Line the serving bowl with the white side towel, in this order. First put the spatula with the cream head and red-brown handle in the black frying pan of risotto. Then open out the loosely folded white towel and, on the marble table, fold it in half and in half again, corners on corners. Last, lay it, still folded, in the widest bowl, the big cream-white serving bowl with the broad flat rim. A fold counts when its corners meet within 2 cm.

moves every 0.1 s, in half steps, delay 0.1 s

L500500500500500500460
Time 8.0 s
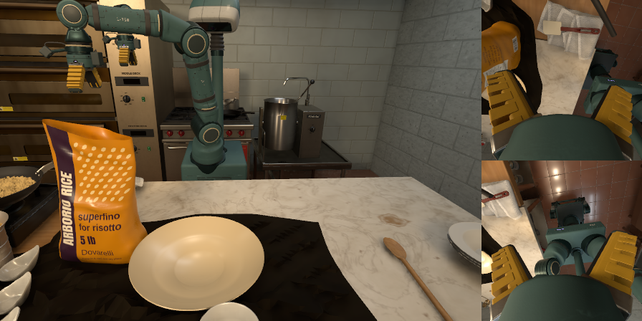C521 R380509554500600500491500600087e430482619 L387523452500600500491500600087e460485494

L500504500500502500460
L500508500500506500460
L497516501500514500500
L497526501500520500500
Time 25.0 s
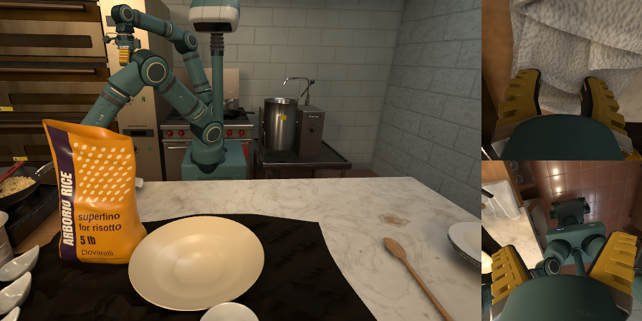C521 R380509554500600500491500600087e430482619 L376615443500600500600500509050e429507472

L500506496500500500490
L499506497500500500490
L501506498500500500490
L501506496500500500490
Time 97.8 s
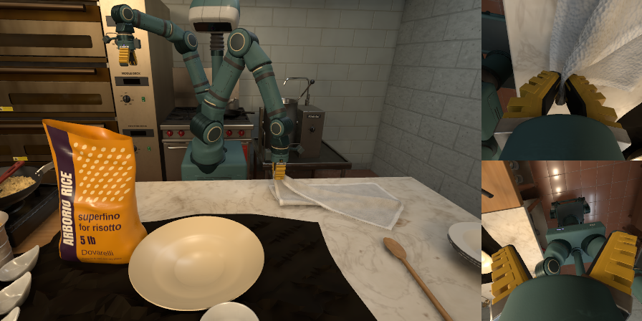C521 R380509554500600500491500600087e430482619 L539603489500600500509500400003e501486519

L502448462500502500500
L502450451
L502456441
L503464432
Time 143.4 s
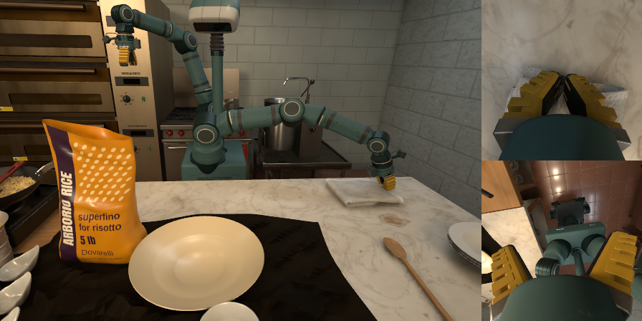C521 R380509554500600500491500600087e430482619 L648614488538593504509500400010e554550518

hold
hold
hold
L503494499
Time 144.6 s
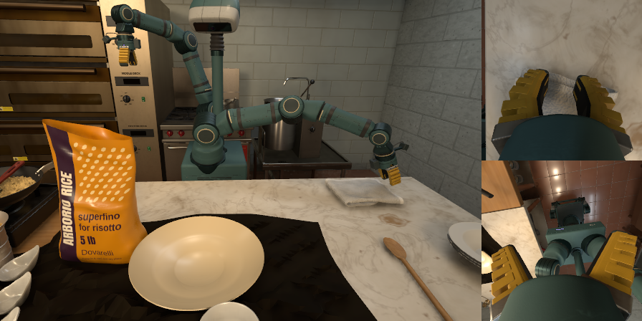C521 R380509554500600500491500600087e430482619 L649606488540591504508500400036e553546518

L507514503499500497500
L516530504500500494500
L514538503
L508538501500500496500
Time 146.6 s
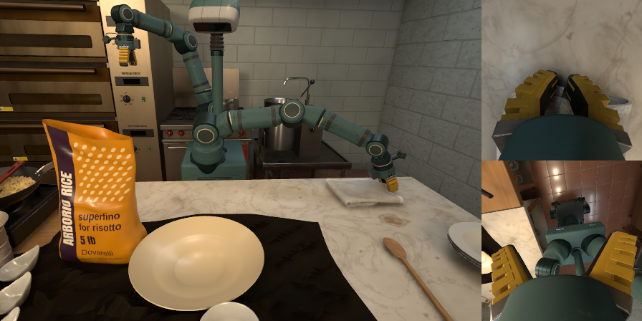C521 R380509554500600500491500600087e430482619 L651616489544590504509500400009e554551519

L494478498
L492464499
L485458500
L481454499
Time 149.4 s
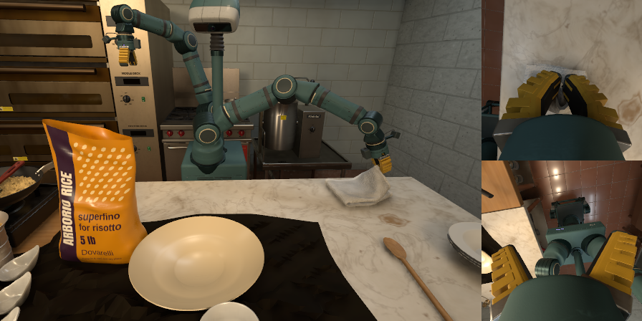C521 R380509554500600500491500600087e430482619 L644599488543590503509500400004e548531522

L535546503
L529542503
L525542503
L519540501
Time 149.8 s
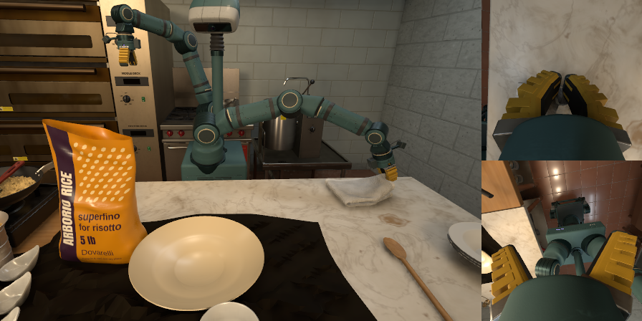C521 R380509554500600500491500600087e430482619 L650609489543590503509500400004e552544520

L513536501
L508530501
L504522500
L503516499502500501540
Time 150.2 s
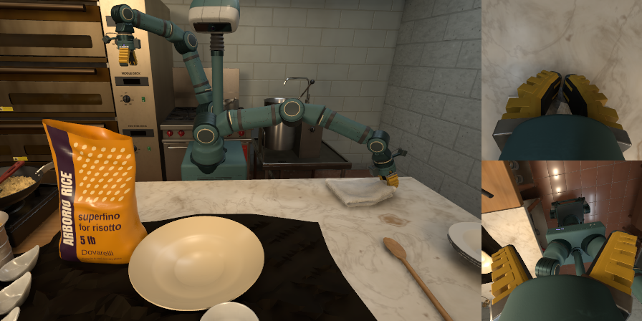C521 R380509554500600500491500600087e430482619 L651615489543590504509500400004e554551518

L502508501502500501540
L500504500500500500540
L499500502500500500540
L500500500500500500540
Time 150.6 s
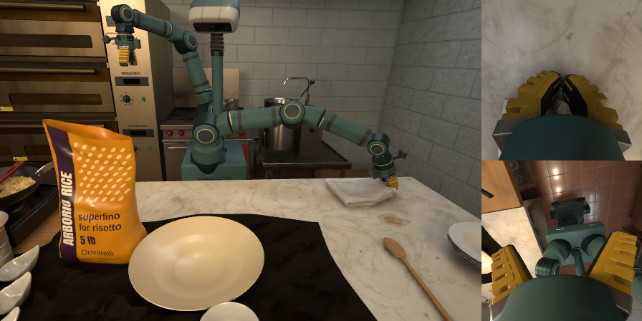C521 R380509554500600500491500600087e430482619 L651615489543590504509500400004e554552518

L500500500500500500540
L500500500500500500535
hold
hold
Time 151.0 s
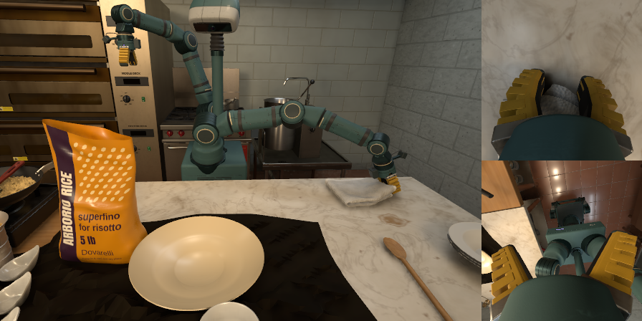C521 R380509554500600500491500600087e430482619 L651615489543590504509500400045e554552518

L500490500
L500480500
L500466504
L498456510499500502490
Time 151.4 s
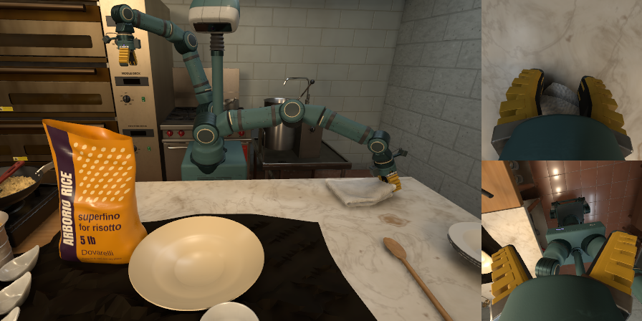C521 R380509554500600500491500600087e430482619 L651611490543590504509500400046e554549518

L492460525499500508500
L485472544499500514500
L481482559498500516500
L479490569498500521500
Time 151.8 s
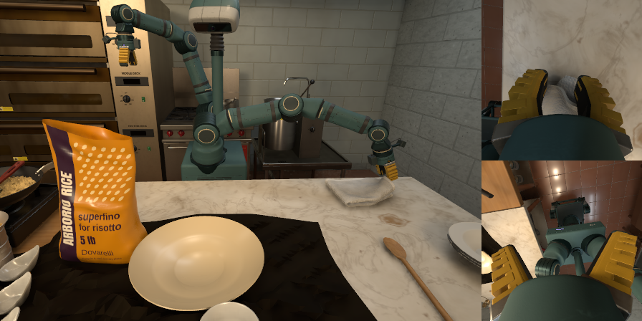C521 R380509554500600500491500600087e430482619 L648604500533594503509500400038e553544525

L480492567498500521500
L486496542499500514500
L496500511
hold
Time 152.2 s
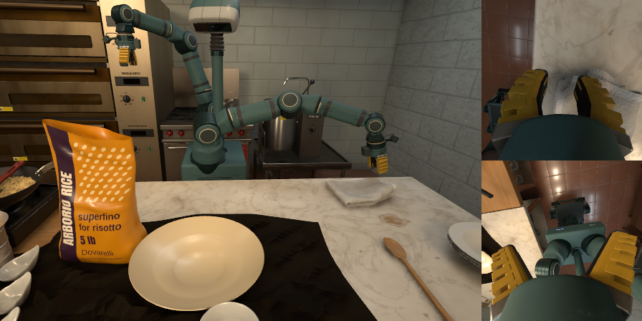C521 R380509554500600500491500600087e430482619 L646603507525597502508500400038e553544530

hold
hold
hold
hold
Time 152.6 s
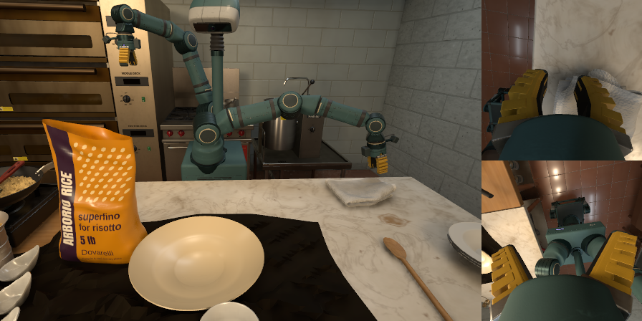C521 R380509554500600500491500600087e430482619 L646603507525597502509500400038e553544530

hold
L503502488501500498504
L503504475500500496500
L503508465500500496500
L504514463502500494500
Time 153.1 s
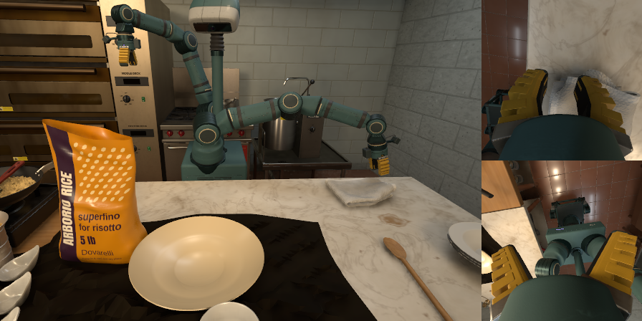C521 R380509554500600500491500600087e430482619 L646605502528596502509500400044e553545527

L504524474501500496500
L503528488
L501532496
L500532500
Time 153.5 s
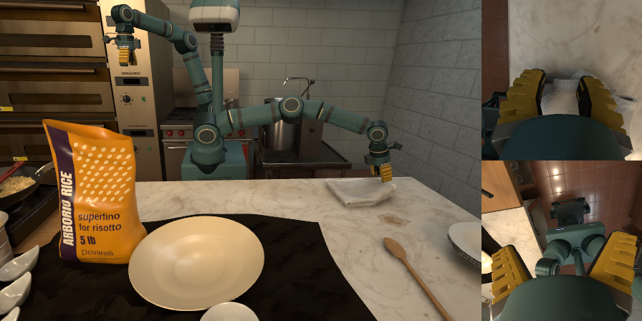C521 R380509554500600500491500600087e430482619 L647611499529596503509500400044e554549525

L500526500
L500518500500500500485
L501510498
L500506496500500500490
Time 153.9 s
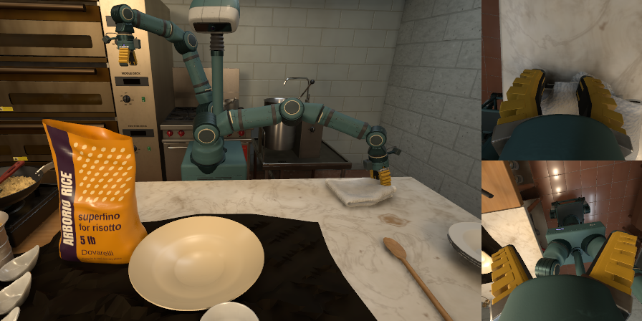C521 R380509554500600500491500600087e430482619 L647614499529596502509500400035e554550525

L500506496500500500490
L501506496500500500490
L501506496500500500490
L500506494502500501490
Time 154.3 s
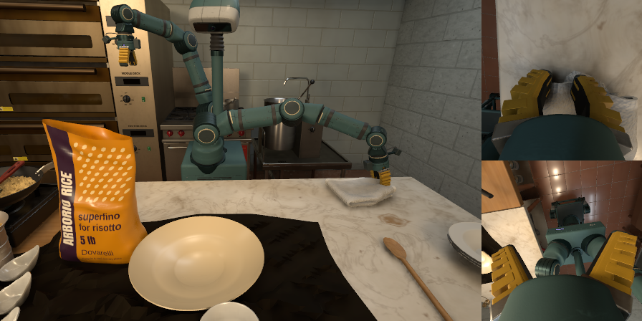C521 R380509554500600500491500600087e430482619 L647614498529596502509499400021e554551524

L501506498502500501490
L500506500500500500490
L499506502501500498493
L499506502503500499494
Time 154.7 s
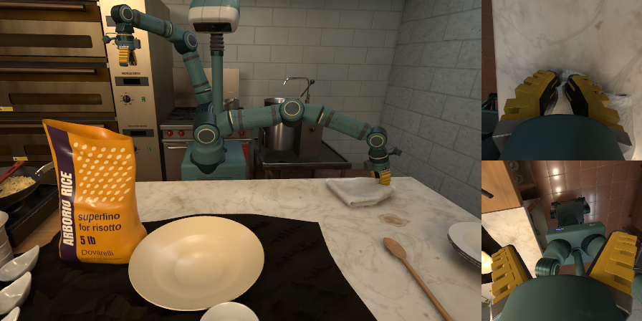C521 R380509554500600500491500600087e430482619 L647614498530595502509499400007e554551524

L500504500502500501500
L500504500
L497498501
L494488500
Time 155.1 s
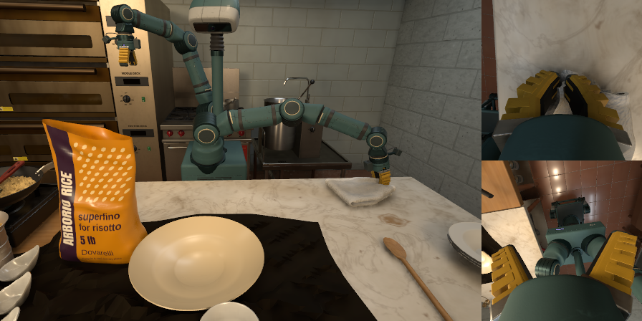C521 R380509554500600500491500600087e430482619 L647614498529596502509500400007e554550524

L490472498
L484458498
L475448499
L467444496
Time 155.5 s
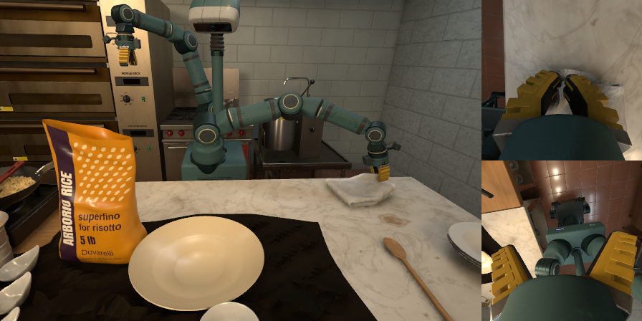C521 R380509554500600500491500600087e430482619 L642604497530595503509500400007e552541527

L462442494
L454442493
L445446492500500504500
L439450491
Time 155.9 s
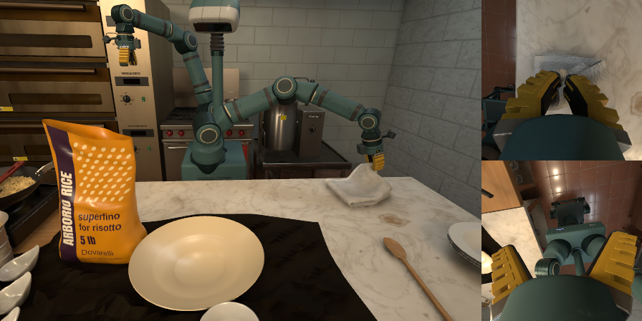C521 R380509554500600500491500600087e430482619 L631592495528596503509500400007e545525530

L433458491500500506500
L426460491499500508500
L426464491498500510500
L432466493499500508500
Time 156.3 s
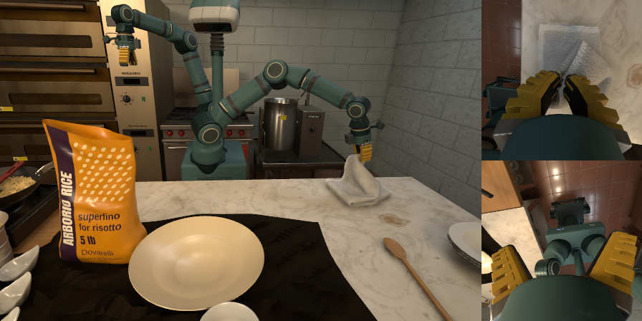C521 R380509554500600500491500600087e430482619 L615583493524597502509500400007e535511532

L449474493500500506500
L465482495500500506500
L484492498
hold
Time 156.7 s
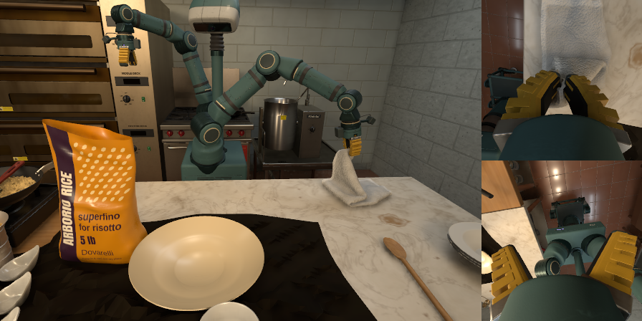C521 R380509554500600500491500600087e430482619 L609580492521598502509500400007e530505533

hold
hold
hold
hold
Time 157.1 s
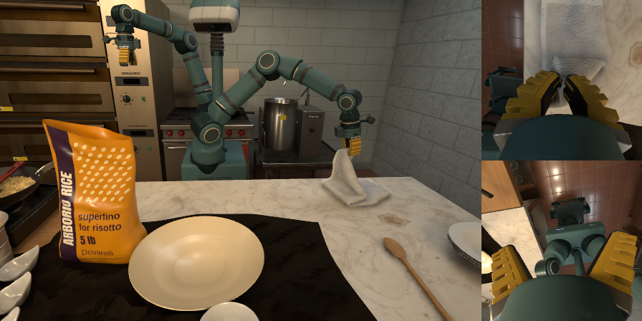C521 R380509554500600500491500600087e430482619 L609580492521598502509500400007e530506533

L500500500
hold
hold
hold
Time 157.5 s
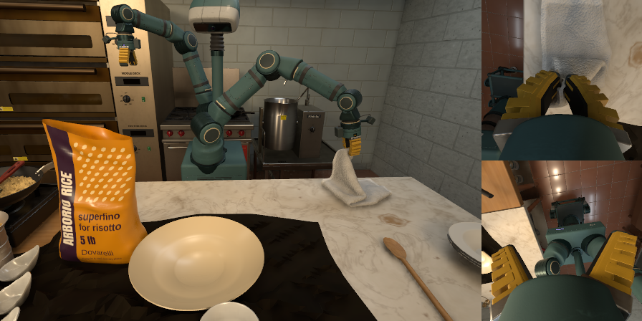C521 R380509554500600500491500600087e430482619 L609580492521598502509500400007e530506533

hold
L488496497499500502500
L471494497500500506500
L448490495499500513500
L430486492500500517500
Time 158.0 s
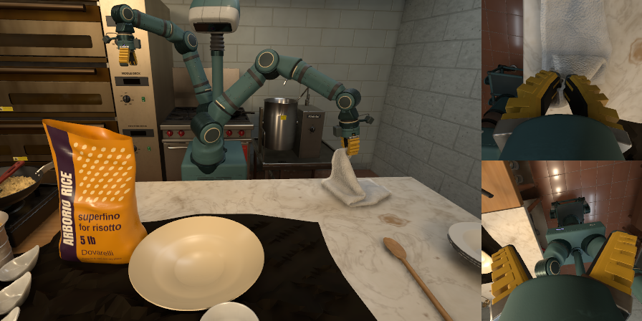C521 R380509554500600500491500600087e430482619 L603579491516599501509500400007e527503533

L420486490499500519500
L417488491498500521500
L419500494498500516500
L420516497499500513500
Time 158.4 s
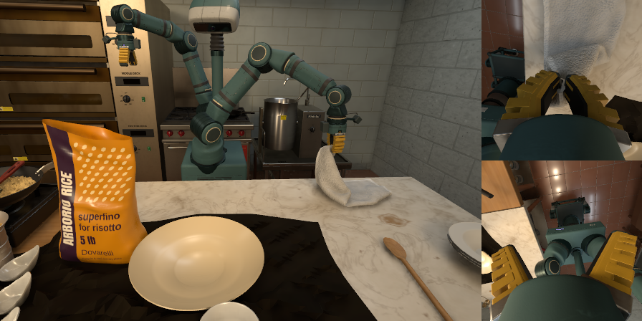C521 R380509554500600500491500600087e430482619 L585577489503600500509500400007e519496535

L420530497
L423540498
L425546499
L425546501
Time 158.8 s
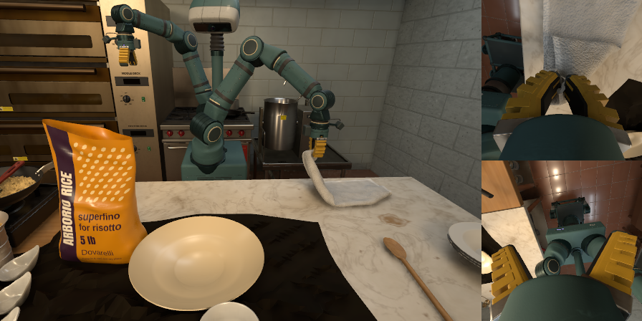C521 R380509554500600500491500600087e430482619 L570584489500600500509500400007e512491534

L427546499
L432546499
L438542499
L446540500
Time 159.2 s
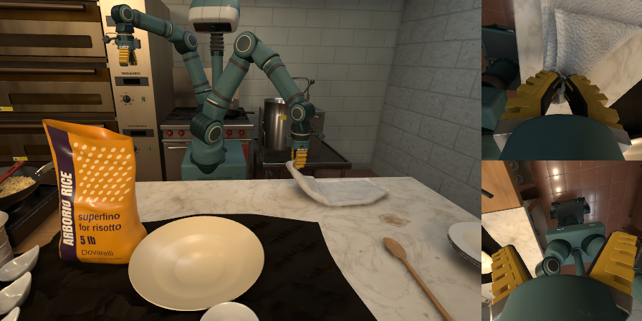C521 R380509554500600500491500600087e430482619 L554594488500600500509500400007e507489530

L451542500
L453542499
L458538498
L461534500
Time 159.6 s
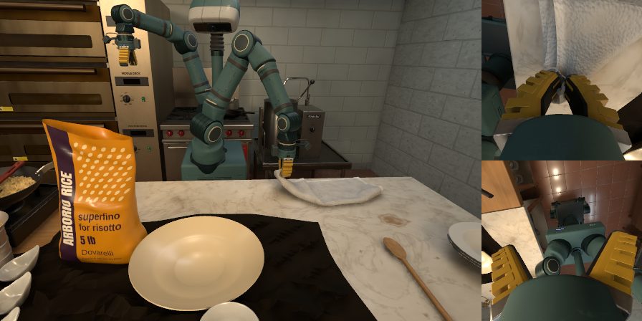C521 R380509554500600500491500600087e430482619 L542605488500600500509500400007e507488525

L470526501
L480518501
L492508499
hold
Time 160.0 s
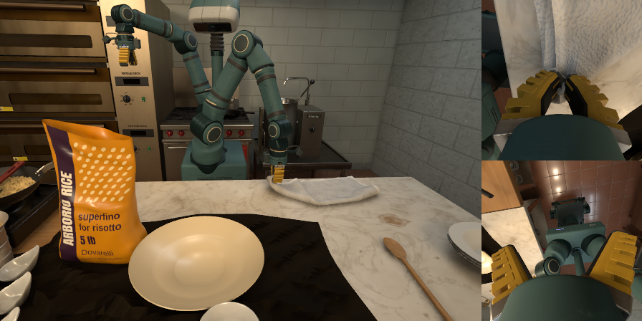C521 R380509554500600500491500600087e430482619 L538609488500600500509500400007e507489522

hold
L497508501
L496518500
L496520499
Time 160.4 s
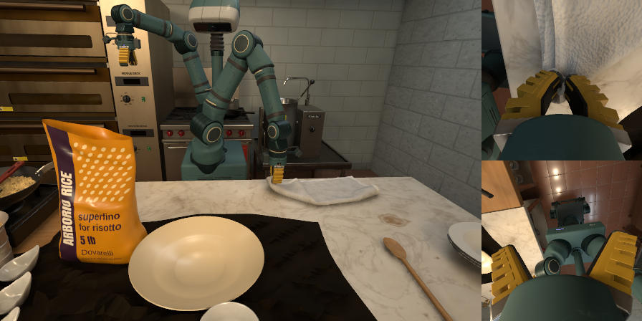C521 R380509554500600500491500600087e430482619 L537611488500600500509500400007e508489521

L498518499500502500534
hold
L500504500
hold
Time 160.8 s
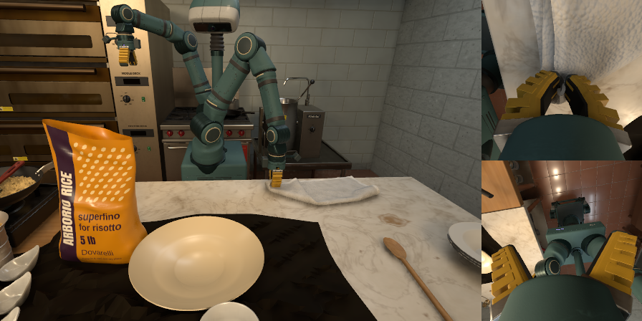C521 R380509554500600500491500600087e430482619 L537613488500600500508500400038e510490519

hold
hold
hold
hold
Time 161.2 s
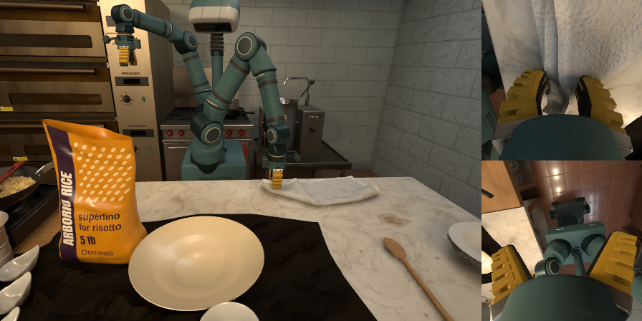C521 R380509554500600500491500600087e430482619 L537613488500600500508500400042e510491519

L491496501
L484490502
L476476501
L472462500
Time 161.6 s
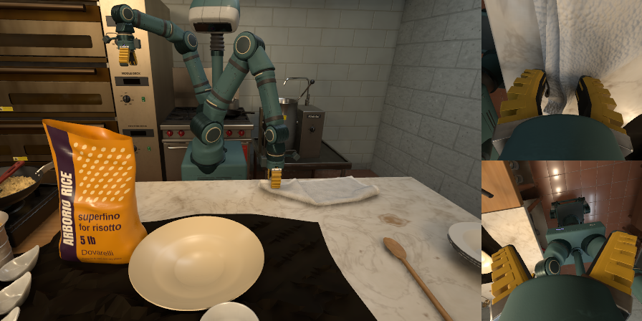C521 R380509554500600500491500600087e430482619 L534611488500600500508500400042e506488520

L486444497e456478536
L508434490
L527450487
L523480492
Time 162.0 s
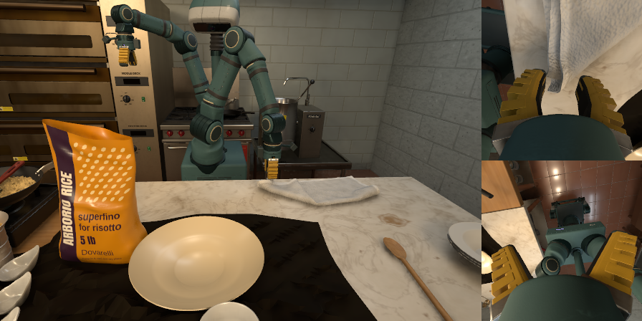C521 R380509554500600500491500600087e430483619 L533599487500600500508500400042e498484527

L509498495
hold
hold
hold
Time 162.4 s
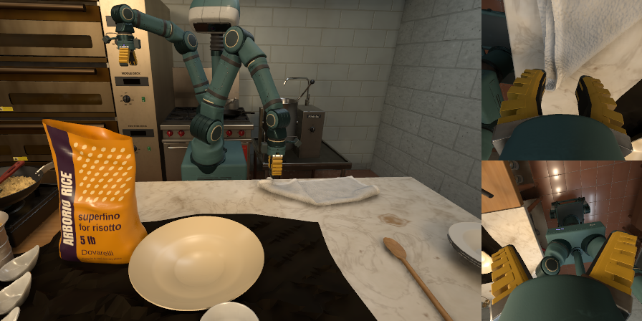C521 R380509554500600500491500600087e430483619 L535598486500600500508500400042e499485527

L512496496
L527490491
L546484486
L565478482
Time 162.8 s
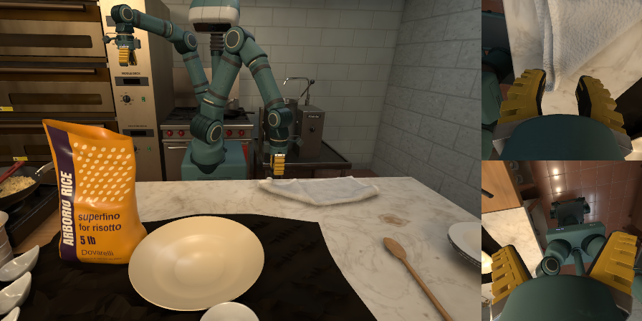C521 R380509554500600500491500600087e430483619 L539596485500600500508500400042e501486527

L580472477
L585470475
L580472476
L573474479
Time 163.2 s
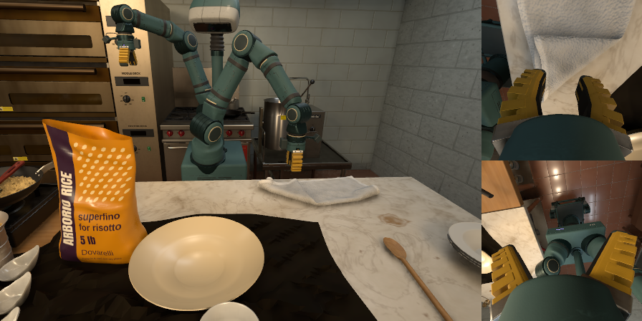C521 R380509554500600500491500600087e430483619 L557590480500600500508500400042e511490527

L555480485
L536488490
L517494496
hold
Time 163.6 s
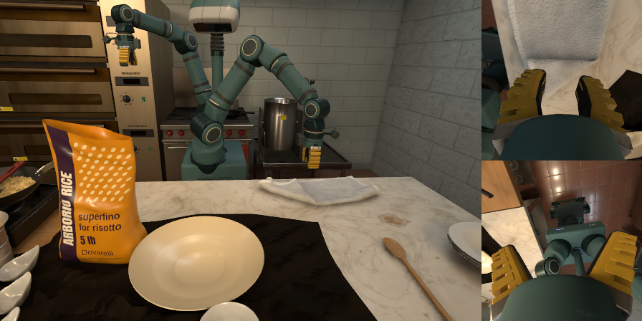C521 R380509554500600500491500600087e430483619 L567586477500600500508500400042e515493527

L500500500
L500500500500498500500
hold
L498502499500500500500
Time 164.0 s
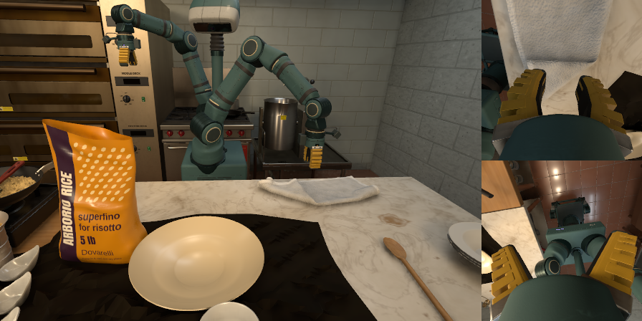C521 R380509554500600500491500600087e430483619 L568586477500600500509500400042e515493526

L494504504500508500500
L490508509500514500500
L484514513498522499500e502502522
L479520515500530500500e502502527
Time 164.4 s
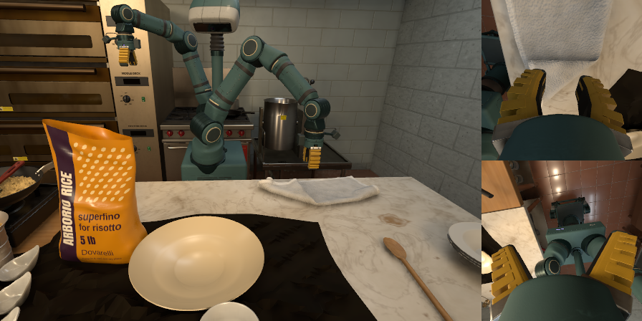C521 R380509554500600500491500600087e430483619 L566588478500600500501500400042e515493529

L477522519500534500500
L476522518500534500500
L476520518500534500500
L476520518500534500500
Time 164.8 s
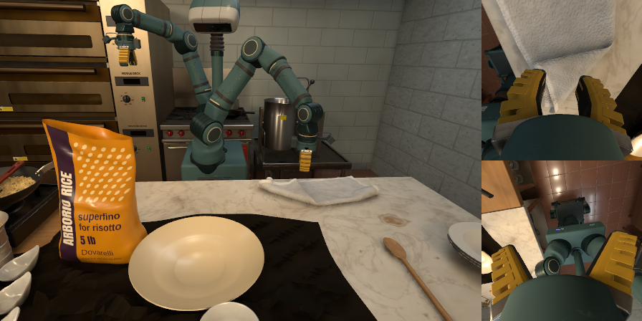C521 R380509554500600500491500600087e430483619 L561593482500600500476500403042e516494534

L477522519500534500500
L476524518500534500500
L481532516500526500500
L487544512500520500500
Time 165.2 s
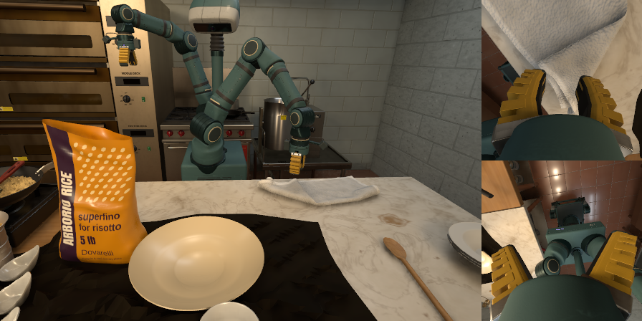C521 R380509554500600500491500600087e430483619 L555599487500600500450500413042e517495538

L493554506500512500500
L497560501
L498550499
L498536499
